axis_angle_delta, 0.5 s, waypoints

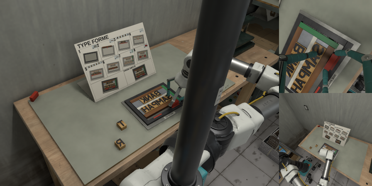R 378 -473 54, 26 -2 -97, -96 7 -26, 55, tips 0 -32 199, 31 17 199, -30 17 199. Base. Camera -118 246 854, 53 -52 -67, -66 -75 5

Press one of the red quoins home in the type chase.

position: 0.0 0.0 0.1; gripper: 7.2; thumb: 0.0 -1.0 0.1; index: 0.5 0.4 0.0; middle: -0.7 0.4 0.0
base: 0.0 0.0 0.0
